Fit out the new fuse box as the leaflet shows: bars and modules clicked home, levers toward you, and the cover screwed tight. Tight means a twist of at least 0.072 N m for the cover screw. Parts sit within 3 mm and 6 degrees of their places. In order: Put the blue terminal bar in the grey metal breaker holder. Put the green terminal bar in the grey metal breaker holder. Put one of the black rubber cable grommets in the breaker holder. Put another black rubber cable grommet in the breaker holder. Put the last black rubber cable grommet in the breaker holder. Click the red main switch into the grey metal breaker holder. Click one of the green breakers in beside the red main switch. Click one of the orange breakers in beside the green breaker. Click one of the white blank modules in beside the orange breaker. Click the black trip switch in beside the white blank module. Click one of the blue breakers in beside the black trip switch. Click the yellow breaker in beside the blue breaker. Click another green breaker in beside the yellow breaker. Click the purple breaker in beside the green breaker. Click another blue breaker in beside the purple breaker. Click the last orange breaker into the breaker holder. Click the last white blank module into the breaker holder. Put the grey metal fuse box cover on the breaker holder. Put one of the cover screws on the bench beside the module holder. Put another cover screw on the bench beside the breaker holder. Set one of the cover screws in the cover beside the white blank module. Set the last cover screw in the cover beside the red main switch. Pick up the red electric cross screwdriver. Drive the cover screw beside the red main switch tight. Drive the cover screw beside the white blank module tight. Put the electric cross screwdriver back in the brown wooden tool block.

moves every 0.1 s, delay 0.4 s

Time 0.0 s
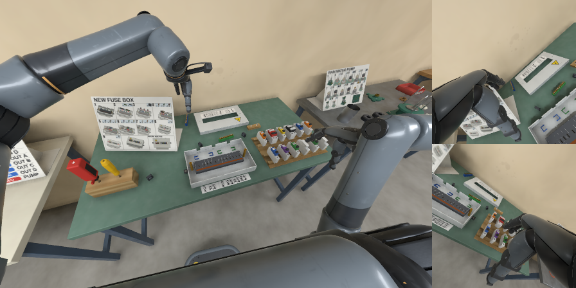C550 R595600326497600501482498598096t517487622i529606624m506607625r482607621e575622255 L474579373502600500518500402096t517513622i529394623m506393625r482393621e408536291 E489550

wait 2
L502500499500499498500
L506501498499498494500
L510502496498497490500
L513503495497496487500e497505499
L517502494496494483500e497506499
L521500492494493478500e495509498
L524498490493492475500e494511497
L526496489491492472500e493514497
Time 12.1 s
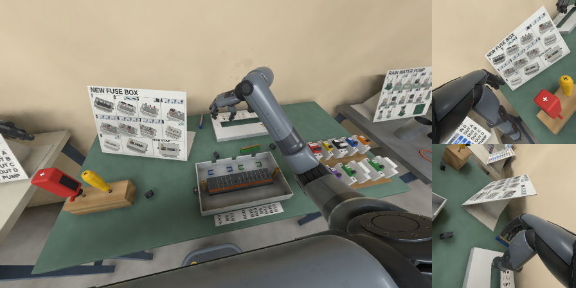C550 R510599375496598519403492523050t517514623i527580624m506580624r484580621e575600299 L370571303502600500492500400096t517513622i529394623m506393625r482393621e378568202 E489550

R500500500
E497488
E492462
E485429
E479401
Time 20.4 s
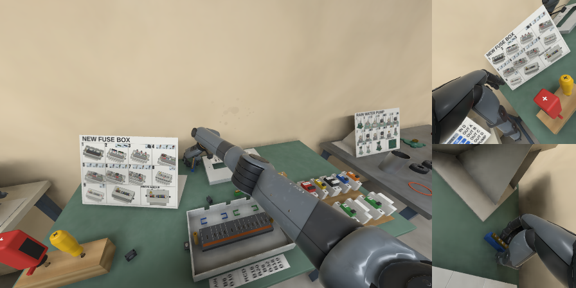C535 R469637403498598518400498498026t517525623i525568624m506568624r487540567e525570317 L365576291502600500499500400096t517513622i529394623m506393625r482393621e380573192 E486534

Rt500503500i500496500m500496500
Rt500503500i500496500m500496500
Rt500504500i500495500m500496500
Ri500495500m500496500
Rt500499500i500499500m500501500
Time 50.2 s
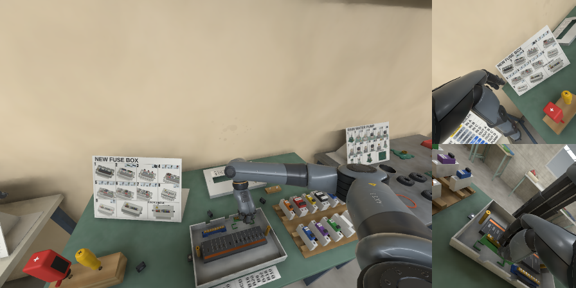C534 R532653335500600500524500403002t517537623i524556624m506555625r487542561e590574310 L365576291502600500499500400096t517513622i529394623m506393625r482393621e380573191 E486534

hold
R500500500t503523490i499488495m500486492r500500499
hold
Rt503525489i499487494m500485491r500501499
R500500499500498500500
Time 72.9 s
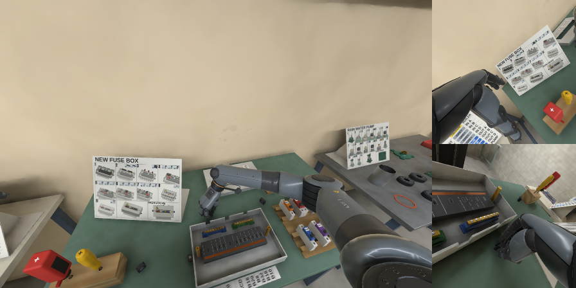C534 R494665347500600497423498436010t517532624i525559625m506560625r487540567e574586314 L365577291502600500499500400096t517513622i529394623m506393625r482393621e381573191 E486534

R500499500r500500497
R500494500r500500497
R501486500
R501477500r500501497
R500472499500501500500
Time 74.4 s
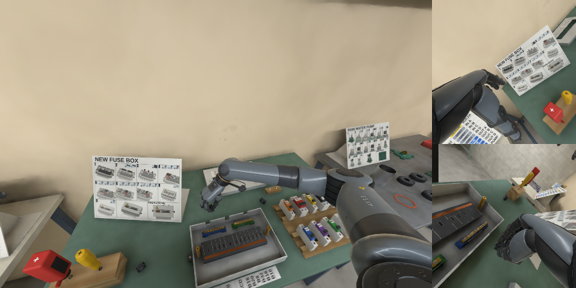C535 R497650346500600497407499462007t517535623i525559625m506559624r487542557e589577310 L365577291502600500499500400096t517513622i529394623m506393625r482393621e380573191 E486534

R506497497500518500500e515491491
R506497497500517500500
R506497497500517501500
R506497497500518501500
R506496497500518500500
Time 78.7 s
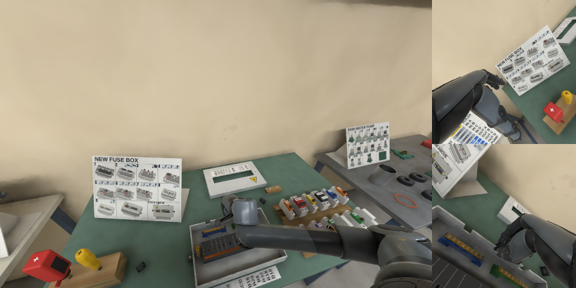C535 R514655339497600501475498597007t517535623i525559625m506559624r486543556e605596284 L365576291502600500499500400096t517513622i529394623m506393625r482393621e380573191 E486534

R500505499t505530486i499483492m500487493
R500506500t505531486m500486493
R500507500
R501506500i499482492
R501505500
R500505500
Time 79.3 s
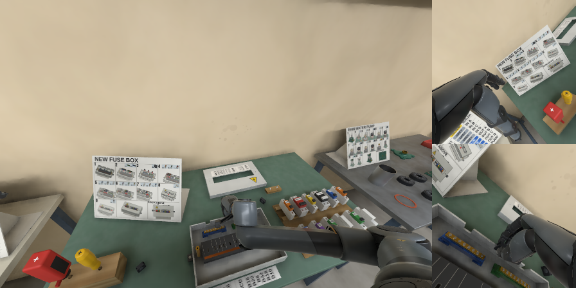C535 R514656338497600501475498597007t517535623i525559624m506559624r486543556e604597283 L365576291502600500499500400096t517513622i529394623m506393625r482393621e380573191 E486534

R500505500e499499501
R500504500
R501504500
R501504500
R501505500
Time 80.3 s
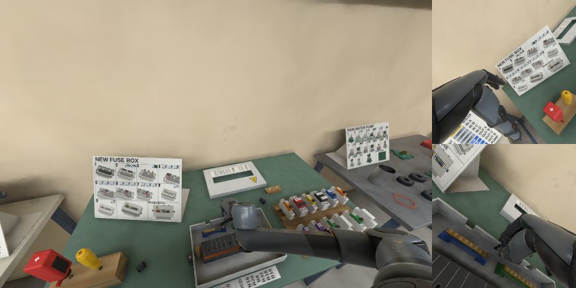C534 R514660339497600502475497597006t517535623i525558624m506558624r486543556e604598283 L365577291502600500499500400096t517513622i529394623m506393625r482393621e380573192 E486534

R500501500
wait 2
Rt503524490i499487495m500490495
Rt501508498i500495499m500496499
Rt500499500i500501500m500501500
Rt500499500i500501500m500501500
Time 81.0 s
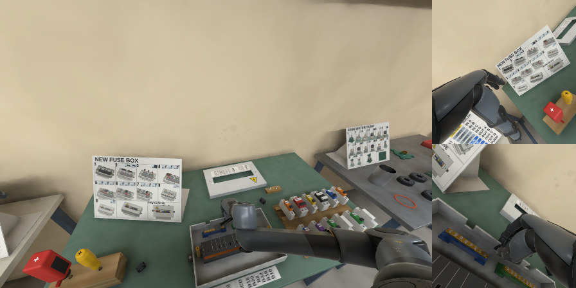C534 R514660338497600502475498597007t517535623i525558624m506558624r486543556e604598283 L365577291502600500499500400096t517513622i529394623m506393625r482393621e380573191 E486534

Rt500499500i500502500m500502500
Rt500498500i500502500m500502500
Rt500494500i501506500m500506500r500499502
Rt500491500i501508500m500508500r500499505
Rt500494500i501506500m500506500r500497507
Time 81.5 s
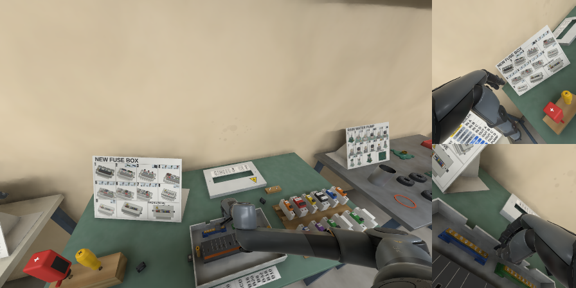C534 R514660338497600502475498597011t517533624i525560625m506560624r486543556e604598283 L365577291502600500499500400096t517513622i529394623m506393625r482393621e380573191 E486534

Rr500498507
Rr500499505
Rr500500503
R500499500
R500498500r500500501
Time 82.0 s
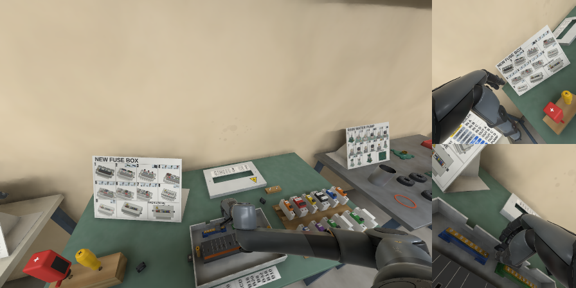C535 R514660338497600501475498597027t517525624i525568625m506568624r487541562e604598283 L365577291502600500499500400096t517513622i529394623m506393625r482393621e380573191 E486534

R500495500
R500486500
R500478500
R500477500
R501481500
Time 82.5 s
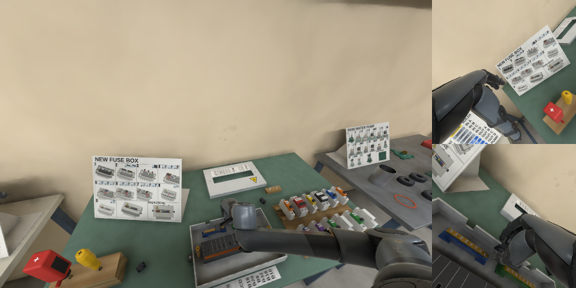C535 R514660338497600501475498597027t517525624i525568625m506568624r487540566e604598283 L365577291502600500499500400096t517513622i529394623m506393625r482393621e380573191 E486534

R501489500
hold
hold
hold
R504500502500503500500t500499500i500502500m500502500
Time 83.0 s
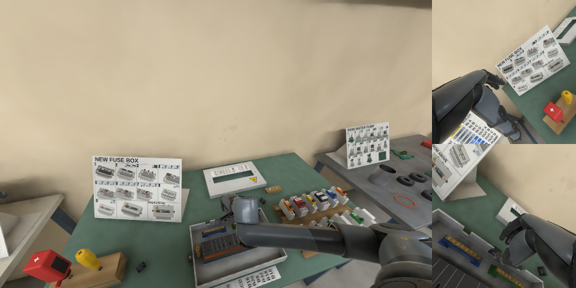C534 R515650338497600502475498597027t517525624i525568625m506568624r487540567e606594284 L365577291502600500499500400096t517513622i529394623m506393625r482393621e380573191 E486534

R509499504500506500500
R517497508500509500500e505494498
R523496511500512500500e507492497
R527496514500515500500e507493496
R529495515500517500500e506494496
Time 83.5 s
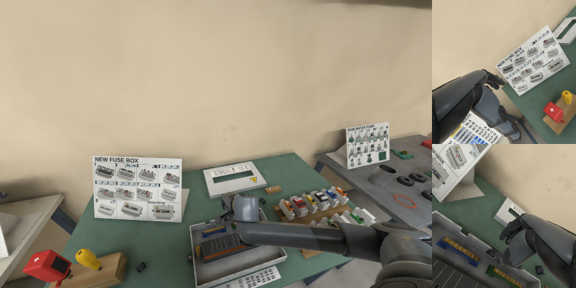C535 R516649339497600502479498598029t517524624i526570625m506570624r487540567e606594284 L365577291502600500499500400096t517513622i529394623m506393625r482393621e381573191 E486534

R530495515500517500500e506493496
R530495514500516500500
R529496515500517499500
R528498515500517499500
R526500514500517500500
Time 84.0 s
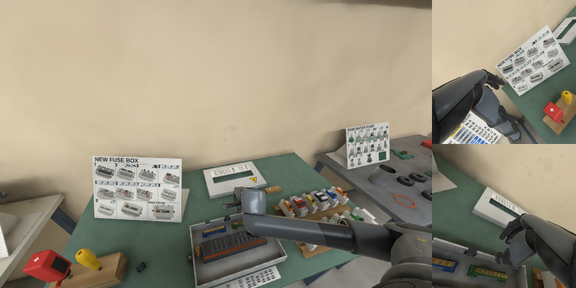C535 R530647346497600502507498600030t517524624i526570625m506570624r487540567e610590282 L365577291502600500499500400096t517513622i529394623m506393625r482393621e380573191 E486534

R525503513500517500500
R523505513500516500500
R521508512500516499500e496504503
R521508512500517499500
R521508512500517500500
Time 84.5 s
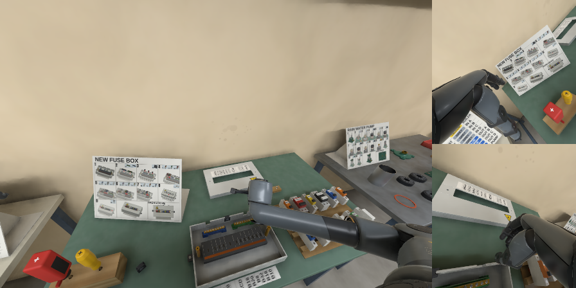C535 R545647353498600502537499593030t517524624i526570625m506570624r487540567e611590280 L365577291502600500499500400096t517513622i529394623m506393625r482393621e380573191 E486534

R521508512500517500500
R521508511500516499500
R519509510500514499500
R515512509500511500500
R509516505500507500500
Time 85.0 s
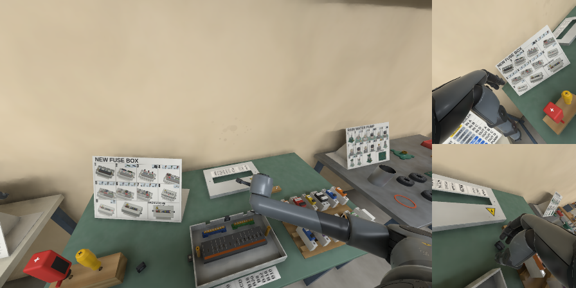C535 R556651360499600502564499577030t517524624i526570625m506570624r487540567e608593281 L365577291502600500499500400096t517513622i529394623m506393625r482393621e381573191 E486534

R504519502501503500500
R501520501501501500500e496505501
R501518500
R500513500
R500509500500500500500
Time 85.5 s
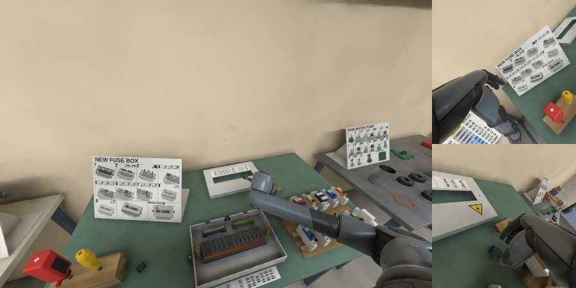C535 R562658363499600503576499564030t517524624i526570625m506570624r487540567e605597282 L365577291502600500499500400096t517513622i529394623m506393625r482393621e380573191 E486534

R500505500
hold
hold
Rt500504500i500497500m500498500
Rt500506500i500495500m500496500
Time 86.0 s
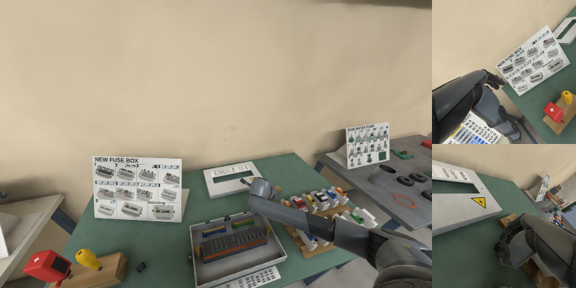C535 R562665364499600503577499564030t517524624i526570625m506570624r487540567e603599282 L365577291502600500499500400096t517513622i529394623m506393625r482393621e380573191 E486534

Rm500496500
Rt500505500i500495500m500496500
Rt500504500i500495500m500496500
Rt500504500i500495500m500496500
Rt500505500i499495500m500496500
Rt500505500i499495500m500496500
Rt500500499i500498500m500496500
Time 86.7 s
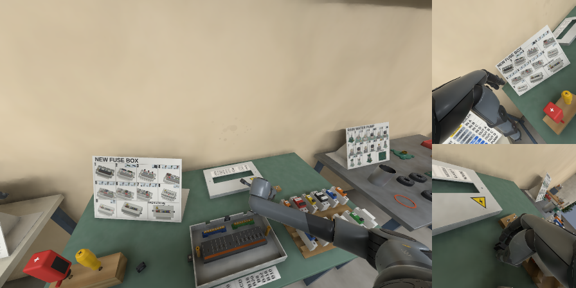C535 R562665364500600503577499564018t517530624i525564625m506565624r487540567e603599282 L365577291502600500499500400096t517513622i529394623m506393625r482393621e380573191 E486534

Rt500502499i500498499m500499500
Rt501510497i500495498m500498499r500500499
Rt502518494i499492497m500495497r500500497
Rt503522492i499490496m500492496
R500499500t503520493r500500497
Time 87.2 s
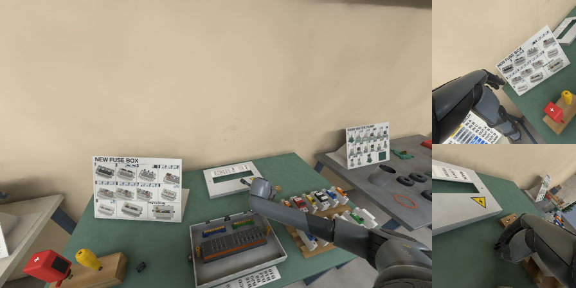C534 R562665364500600503577498564011t516533624i525560625m506560625r487540567e603599282 L365577291502600500499500400096t517513622i529394623m506393625r482393621e380573191 E486534

R500493500i499489496r500500497
R500486500r500500497
R500478500r500500497
R500472499
R498471498500498500500r500501497
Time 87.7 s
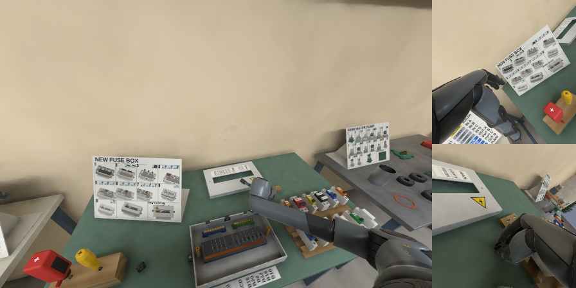C535 R562664364500600503577499564008t516536623i525559624m506560624r487540563e604599282 L365577291502600500499500400096t517513622i529394623m506393625r482393621e380573191 E486534

R495476497500495500500e508488501
R491486494500490500500
R488495491499485500500r500501499
R486499489499483500500
R486499489500483500500
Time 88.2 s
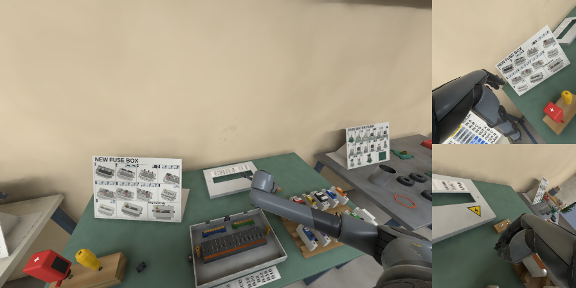C535 R562652363499600503575498566008t516536623i525559625m506560624r487541559e607594282 L365577291502600500499500400096t517513622i529394623m506393625r482393621e380573191 E486534

R486499489500483500500
R486500489500483500500
R485500489500483500500
R486500489500483501500
R486500489500483501500e507488496
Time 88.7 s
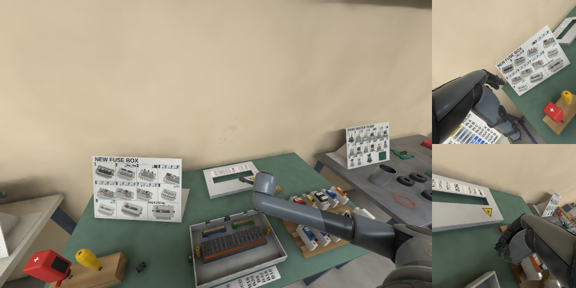C535 R555649358499600503554498584008t516536623i525559625m506560624r487542557e611590279 L365577291502600500499500400096t517513622i529394623m506393625r482393621e380573191 E486534

R486500489500482500500
R485499490500482500500
R486500490500483500500
R486500489500483501500
R486500489500483501500
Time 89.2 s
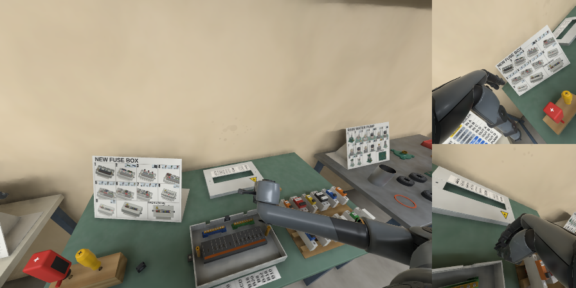C535 R548649353498600502525498597008t516536623i525559625m506560624r487542557e615585277 L365577291502600500499500400096t517513622i529394623m506393625r482393621e380573191 E486534

R486499489500483500500
R487499490500484500500
R490501492499488500500
R492504494499492501500
R496506497500495501500
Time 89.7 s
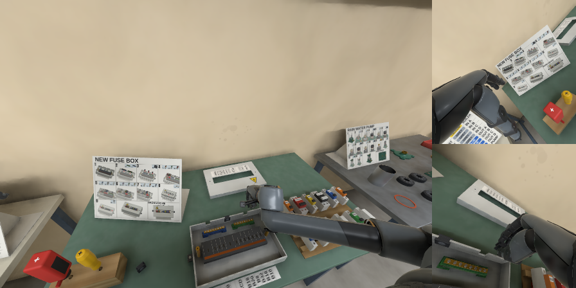C535 R540649347498600502492498600008t516536623i525559625m506560624r487542557e617581276 L365577291502600500499500400096t517513622i529394623m506393625r482393621e380573191 E486534

R499508499
R500507500
R500505500
R500503500
hold
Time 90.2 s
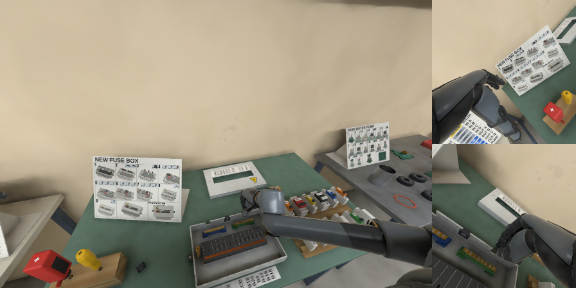C535 R536651344497600501475498597008t516536623i525559625m506560624r487542557e617581276 L365577291502600500499500400096t517513622i529394623m506393625r482393621e381573191 E486534

hold
hold
R500501500
R500502500
R500502500
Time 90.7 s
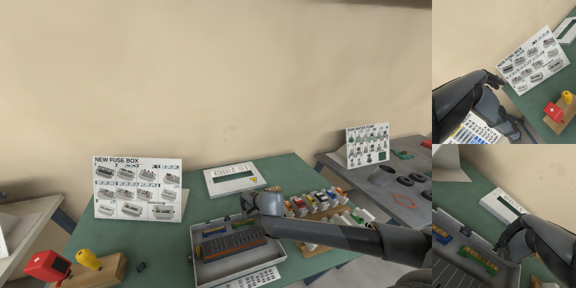C535 R536653344497600501475498597008t516536623i525559625m506560624r487542557e617582275 L365577291502600500499500400096t517513622i529394623m506393625r482393621e380573191 E486534

R500503500
R500504500
R500503500
R500503500
R500503500
hold
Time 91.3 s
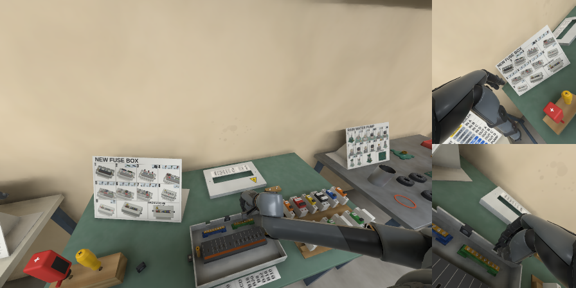C535 R536654344497600501475498597008t516536623i525559625m506560624r487542557e617583275 L365577291502600500499500400096t517513622i529394623m506393625r482393621e380573191 E486534

hold
hold
R500502500t504527489i499485494m500488494r500501499
R500504500t505529487i499483494m500486493
R500506500t505530486i499483493
R500507500
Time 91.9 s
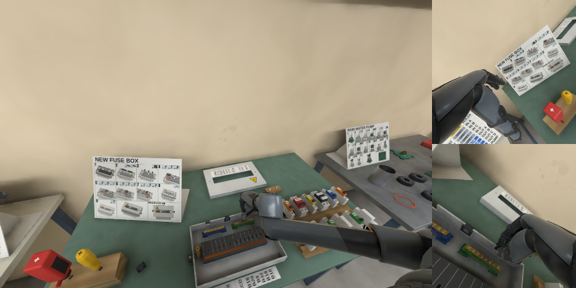C534 R536655344497600501475498597008t516536623i525559625m506560624r487542557e616584275 L365577291502600500499500400096t517513622i529394623m506393625r482393621e380573191 E486534

R500507500e499503502
R500506500e499502502
R500505501e498503501
R500505501e498503500
R500505500e498503500
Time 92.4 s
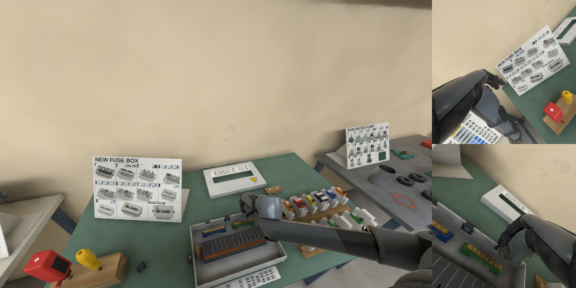C534 R536658344497600501475498597007t517536623i525559625m506560624r486543556e616585275 L365577291502600500499500400096t517513622i529394623m506393625r482393621e380573191 E486534

R500504501
R500504501
R500504500
hold
hold
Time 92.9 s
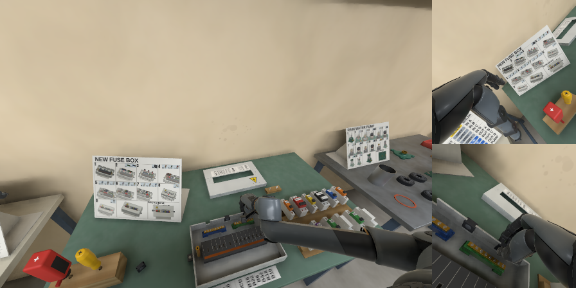C534 R536660344497600501475498597007t517536623i525559625m506559623r486543556e615586275 L365576291502600500499500400096t517513622i529394623m506393625r482393621e380573192 E486534

hold
R500502500
R500500500
hold
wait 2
Rt503523490i499487495m500490495
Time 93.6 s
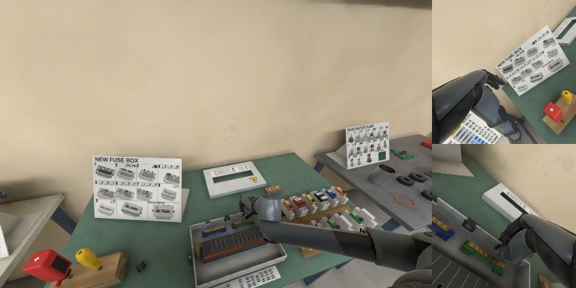C534 R536660344497600501475498597007t517536623i525559624m506559623r486543556e615586275 L365577291502600500499500400096t517513622i529394623m506393625r482393621e380573192 E486534

Rt501508498i500496499m500497499
Rt500499500i500501500m500501500
R500500500t500499500m500501500
R500500500t500499500i500502500m500502500
Rt500498500i500502500m500502500
Rt500494500i501506500m500506500r500499502
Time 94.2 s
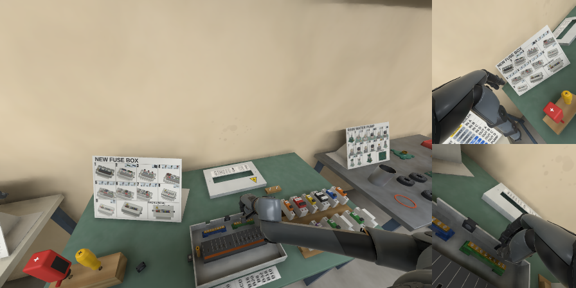C534 R536660344497600501475498597009t516534624i525560625m506560624r486543556e615586275 L365577291502600500499500400096t517513622i529394623m506393625r482393621e380573191 E486534

Rt501491500i501507500m500508501r500499505
Rt501493500m500505501r500497507
Rt500497500r500498507
Rt500498500r500499505
Rr500500503
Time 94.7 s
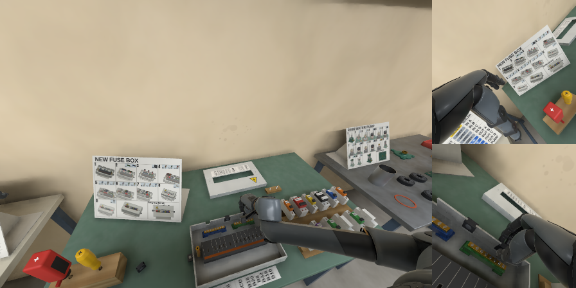C535 R536660344497600501475498597021t516528624i525566625m506566624r487542558e615586275 L365577291502600500499500400096t517513622i529394623m506393625r482393621e380573191 E486534

Rt500498500
R500498500r500500501
R500495500t500497501
R500486500
R500479500t500500501
R500477500t500501500
